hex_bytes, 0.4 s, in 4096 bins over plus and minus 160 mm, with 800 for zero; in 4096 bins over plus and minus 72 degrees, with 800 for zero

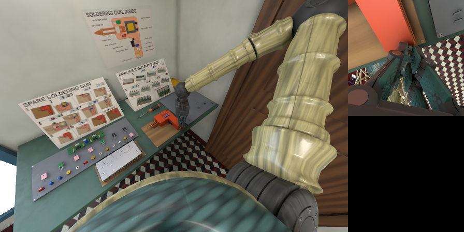R 48 582 485, 1 99 -14, 100 0 4, 8. Base. Head -27 47. Camera 1455, 0 73 68, 100 0 0

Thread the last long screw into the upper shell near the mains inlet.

8337707FC8B27FFD02FFF800800800800800
